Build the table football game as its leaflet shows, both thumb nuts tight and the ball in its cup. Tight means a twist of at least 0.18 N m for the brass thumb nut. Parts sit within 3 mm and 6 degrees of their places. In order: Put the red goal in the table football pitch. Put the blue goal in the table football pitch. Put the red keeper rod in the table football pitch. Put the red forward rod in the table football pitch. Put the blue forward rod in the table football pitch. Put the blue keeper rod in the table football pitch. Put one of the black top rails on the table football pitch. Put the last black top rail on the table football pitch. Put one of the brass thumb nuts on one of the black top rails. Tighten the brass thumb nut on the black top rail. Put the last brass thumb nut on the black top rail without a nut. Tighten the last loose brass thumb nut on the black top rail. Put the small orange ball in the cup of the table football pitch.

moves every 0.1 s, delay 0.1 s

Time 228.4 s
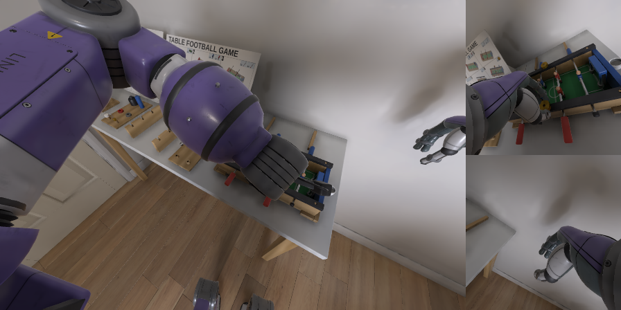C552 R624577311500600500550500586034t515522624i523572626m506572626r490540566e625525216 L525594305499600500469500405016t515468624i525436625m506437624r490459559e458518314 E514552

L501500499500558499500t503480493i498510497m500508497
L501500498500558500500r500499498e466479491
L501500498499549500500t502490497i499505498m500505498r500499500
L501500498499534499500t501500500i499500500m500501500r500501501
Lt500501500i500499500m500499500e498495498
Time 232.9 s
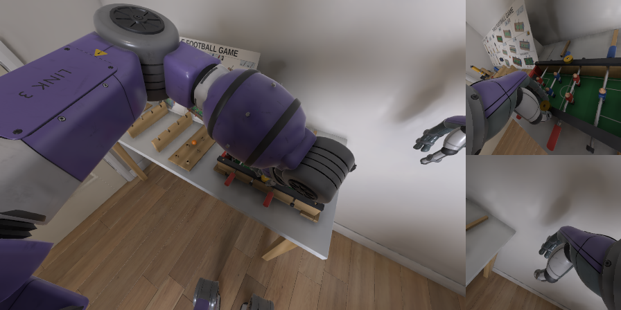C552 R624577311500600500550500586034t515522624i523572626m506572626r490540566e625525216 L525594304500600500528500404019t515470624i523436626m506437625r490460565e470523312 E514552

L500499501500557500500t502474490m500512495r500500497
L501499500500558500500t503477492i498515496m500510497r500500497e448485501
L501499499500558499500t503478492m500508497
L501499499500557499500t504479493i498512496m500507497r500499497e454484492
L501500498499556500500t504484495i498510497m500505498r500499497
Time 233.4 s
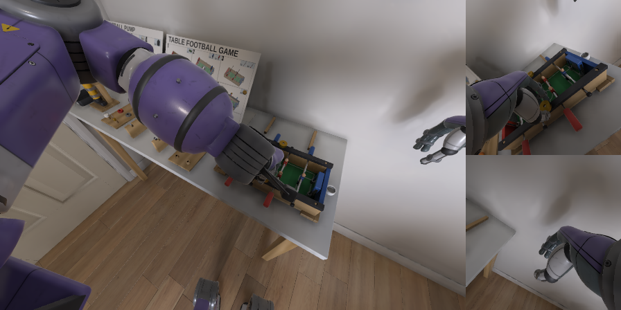C552 R624577311500600500550500586034t515522624i523572626m506572626r490540566e625525215 L525595305500600500433500426016t513469624i525437626m506438625r490460561e446516313 E514552

L501499498499549500500t502492498i499505498m500503499r500500499e486472491
L501498498499535499500t500501500i500501500m500501500r500501502e497478494
L502499496i501501500m500499500e497497499
L501500495499497500500t498501500i501500500m500497500e495512502
L500501496499476500500t500501500i500498500m500498500e496524505
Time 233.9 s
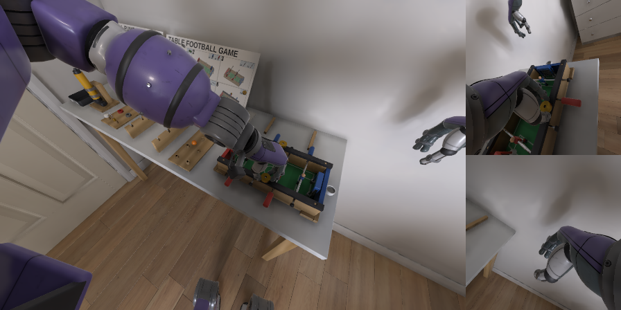C552 R624578311500600500550501586034t515522624i523572626m506572626r490540566e625525216 L525594305500600501402500478020t512472624i525436626m506437625r490460561e438507310 E514552

L500501498499457500500t501502500i500497500m500498500e506530508
L501500500500446500500t501504500i499495500m500497500r500500502e526526509
L501501500500442500500t502503500i499497499m500496499r500500503
L501500500501441499500r500500504e553518506
L501500499501441500500m500499500e560509502
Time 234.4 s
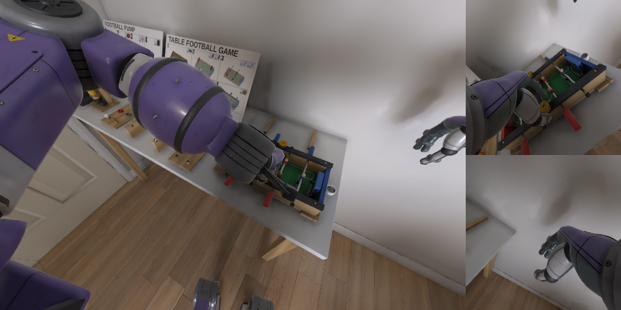C552 R624577311500600500550500586034t515522624i523572626m506572626r490540566e625525216 L525594304500600499449499414029t514475624i524431626m506431625r490460563e445519314 E514552

L501500500501441500500r500500502e558511498
L501501500500441501500e549518496
L500500499500449501500e540513494
L500500499501463501500e530504494
L500499499501479501500e517497496
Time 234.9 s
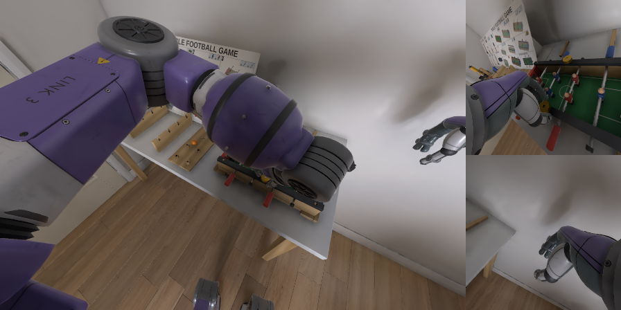C552 R624578311500600500550500586034t515522624i523572626m506572626r490540566e625524216 L525594304501600499542499409029t514475624i524431625m506431625r490460566e469525313 E514552

L500499499500491500500
hold
hold
L499500501t501498500i500502500m501502500
L499500501500502501500t501496500i500504500m501504500
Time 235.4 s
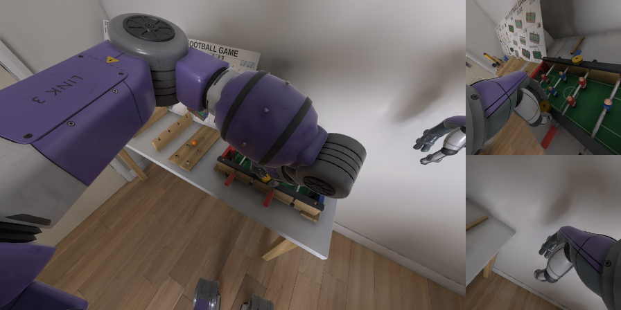C552 R624577311500600500550500586034t515522624i523572626m506572626r490540566e625525216 L525594304501600500553499415029t514475624i524431625m506431625r490460566e474525312 E514552

L499499501500509500500i500504500m500505500
L500499501500518500500t500496500i500504500m500505500
L500499501500534500500t499500500i499500500m499500500e480485503
L500500500500548500500t501488497i499505499m500504498r500500499
L499500500500555500500t503472490i498512496m499511495r500500497e456480504
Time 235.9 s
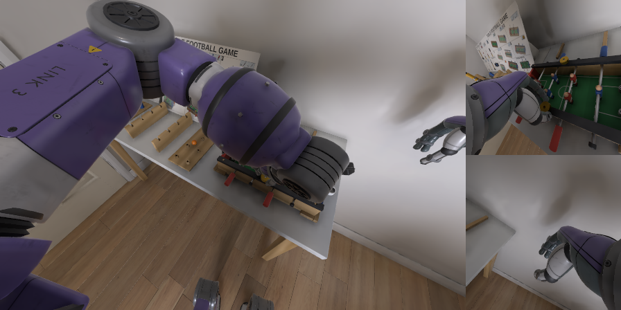C552 R624578311500600500550500586034t515522624i523572626m506572626r490540566e625525216 L525594305500600500519500402022t515472624i523435625m506436625r490460566e469522313 E514552

L499500500500557500500t505459480i498519492m499518491
L499499500500558499500t503462481r500500497e444484498
L499499500500558499500i497519493m500518492r500500497
L500499500500558499500t502466484i496518493m501516493e458483491
L500500500499555500500t501475490i497514496m500512496
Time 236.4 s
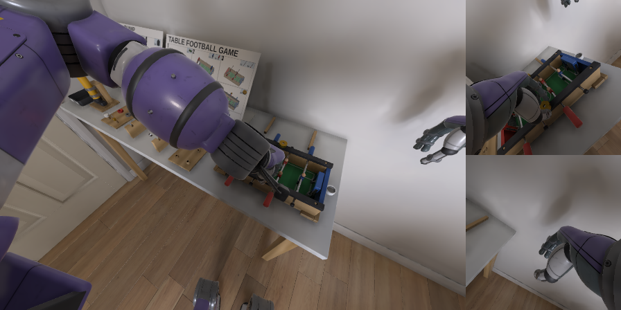C552 R624577311500600500550500586034t515522624i523572626m506572626r490540566e625525215 L525594304499600500426500433015t517467623i524437625m505438624r490460561e445514313 E514552

L500499500499543499500t500491497i500505498m499505498r500500501
L500499500500526499500t501500500i501500500m499500499
L500499500500505499500t500501500i501499500
L500499499499487500500t500501500i500498500m500499500r500500501
L500500499499466500500t500501500i500498500m500498500
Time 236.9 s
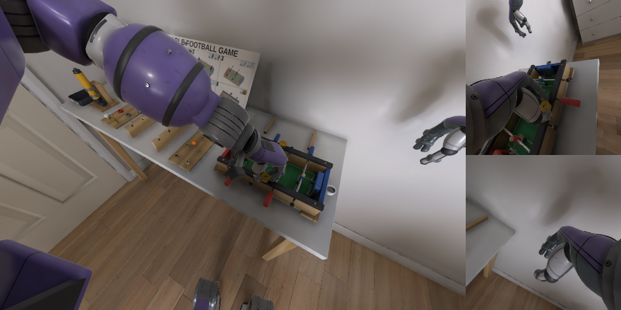C552 R624578311500600500550500586034t515522624i523572626m506572626r490540566e625525216 L524594305500600500403500475020t517470624i525435625m505436624r490460562e439505309 E514552

L500500500500451500500t500502500i500498500e513530509
L500499501501443500500m500499499
L500499501501442500500e545516508
L500499501501442500500t500502500
L500500501501442500500i499500500m501499501r500500502e554517501
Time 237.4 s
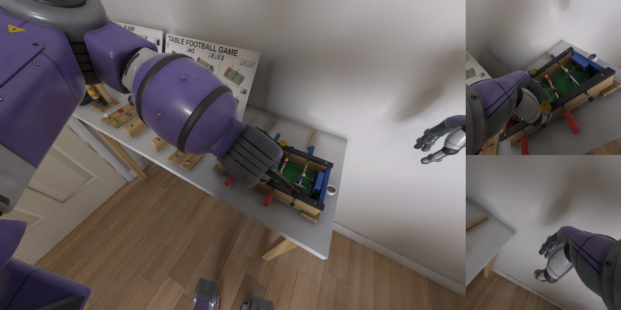C552 R624577311500600500550500586034t515522624i523572626m506572626r490540566e625525216 L524594305500600499459499409024t517472624i525433625m504434624r490460562e448517314 E514552

L500501500501442501500t499502500e552518498
L501500500501444501500t499499500i499502500m502500501r500500503
L500500499501457501500t499496501i499504501m501503501e532513495
L500499500501473501500i500504500e522496495
L499500501501494501500t500501500i500501500m500502500
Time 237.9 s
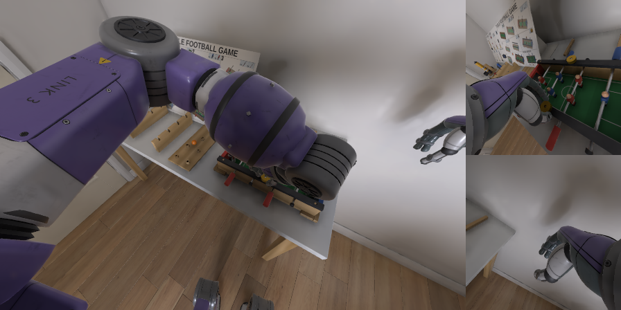C552 R624577311500600500550500586034t515522624i523572626m506572626r490540566e625525216 L524594305500600499545499411023t515473625i524435626m506434625r490460565e470526313 E514552

L500500501501513500500t501490497i499504498m500503498r500500499e494489501
L500500501500533500500t502479493i498509497m500508496r500500497
L500500501500548500500t503469488i498514495m499512494
L500500501500555500500t504463482i498518493m499514493r500500497
L501499501500557500500i498519493r500500497
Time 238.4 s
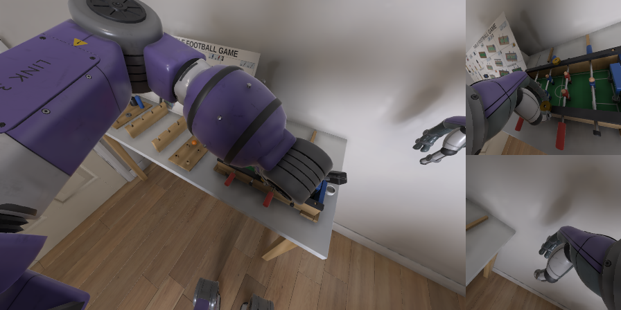C552 R624578311500600500550500586034t515522624i523572626m506572626r490540566e625525216 L524595305500600500500500400017t515470624i524437625m506439623r490460563e465520313 E514552

L501499501500558499500t505463483i497520492m500514494e445487498
L501499501500558499500t505467485i496520493m500512495r500499497
L501499500500558499500t506470487i496518493m500510496r500499497e458482491
L501499499499555500500t505479492i497511496m500507497r500500498
L501499499499543499500t502493498i499504499m500502499r500501501
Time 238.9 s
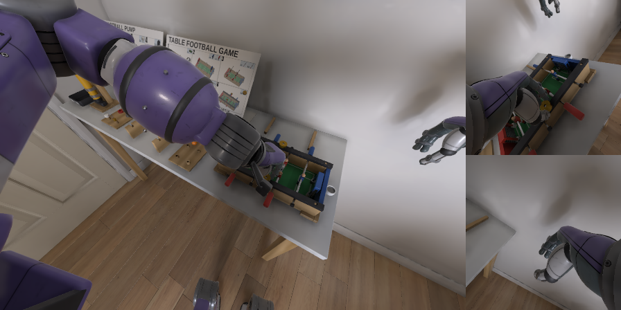C552 R624578311500600500550500586034t515522624i523572626m506572626r490540566e625525216 L525595305499600500413499450015t513468623i526437625m505440623r490459558e440513312 E514552

L501499499500526499500t500501500i500500499m500500499r500501502e499486496
L501499498500506499500t500501500i500499500m500499500
L500500497499487500500t500501500i500499500m500499500
L500500498499466500500t500501500i500498500m500498500
L500500499500451500500t501503500i500496500m500497500e513531509
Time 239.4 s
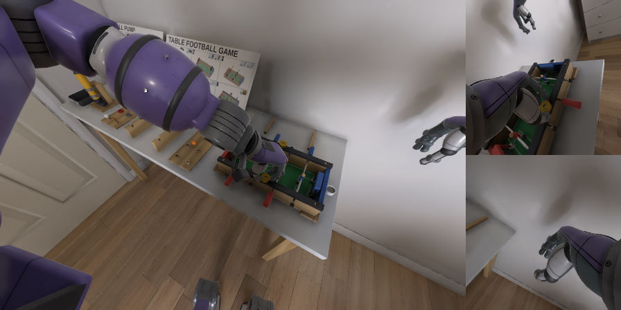C552 R624578311500600500550500586034t515522624i523572626m506572626r490540566e625525216 L525595305499600500406499466020t513471624i525435625m505437624r490460560e437509310 E514552

L501499500501443500500e532522510
L501499501501441500500i500499500m500499499e548517508
L501499501501442500500i500501500e553514505
L500499500501442500500t500501500m501499500r500500502e557510500
L500499500502442500500t501501500i499500500m501499501r500500504e553511497
